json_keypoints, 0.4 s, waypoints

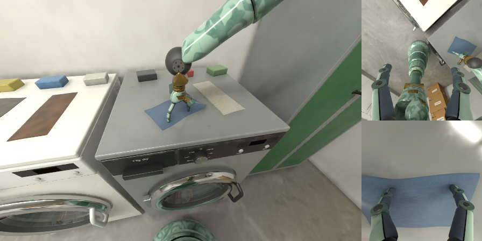R 266 -333 11, 0 1 -100, 25 97 0, 80, tips 0 -45 97, 0 45 97. L 356 -36 407, 0 0 -100, 0 -100 0, 83, tips 0 50 96, 0 -49 97. Head -55 43. Camera 78 -70 284, 41 -60 -68, -82 -57 0
{"right": {"points": [266.4, -333.2, 130.9, 253.5, -380.9, 10.7, 278.7, -284.4, 11.1], "thumb": [0.0, -45.2, 96.8], "index": [0.0, 45.4, 96.7]}, "left": {"points": [356.7, -36.5, 527.1, 356.5, -87.9, 407.0, 356.5, 15.3, 407.2], "thumb": [0.0, 49.7, 96.4], "index": [0.0, -49.3, 96.7]}, "head": [-0.967, 0.749]}

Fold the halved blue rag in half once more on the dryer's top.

{"right": {"points": [240.9, -327.7, 128.6, 250.2, -374.4, 8.2, 230.6, -279.5, 9.0], "thumb": [0.0, -45.8, 96.0], "index": [0.0, 42.5, 97.8]}, "left": {"points": [356.8, -36.5, 527.1, 356.7, -88.0, 407.0, 356.7, 15.2, 407.1]}}
